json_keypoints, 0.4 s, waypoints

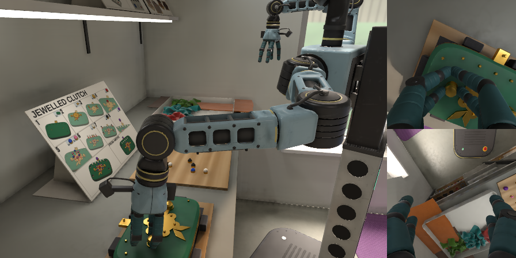R 365 -247 327, 0 0 -100, 0 100 0, 112, tips 19 -66 131, 19 66 131, -19 66 131, -19 -66 131. L 177 730 75, 10 14 -99, 79 -62 0, 0, tips 19 5 130, 19 -6 131, -19 -17 131, -19 15 132. Base. Camera -167 1001 476, 58 -73 -36, -78 -62 0
{"right": {"points": [365.0, -247.5, 447.1, 364.8, -313.3, 327.1, 364.8, -181.6, 327.2], "thumb": [18.6, -65.8, 131.2], "index": [18.6, 65.7, 131.2], "middle": [-18.6, 65.7, 131.2], "ring": [-18.6, -65.7, 131.2]}, "left": {"points": [164.7, 713.6, 193.4, 184.8, 723.9, 75.1, 169.0, 736.3, 75.2], "thumb": [18.6, 5.0, 130.5], "index": [18.6, -6.2, 131.0], "middle": [-18.6, -16.8, 131.1], "ring": [-18.6, 15.5, 131.6]}, "base": [0.0, 0.0, 0.000]}

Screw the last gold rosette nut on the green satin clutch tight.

{"right": {"points": [365.1, -247.6, 447.2, 364.8, -313.2, 327.0, 364.8, -181.5, 327.3]}, "left": {"points": [162.5, 715.2, 193.1, 184.6, 709.0, 74.9, 181.5, 728.8, 75.0], "thumb": [18.6, -3.0, 126.9], "index": [18.6, 6.3, 125.0], "middle": [-18.6, -2.2, 125.3], "ring": [-18.6, -0.6, 125.3]}, "base": [-0.1, 0.0, 0.000]}
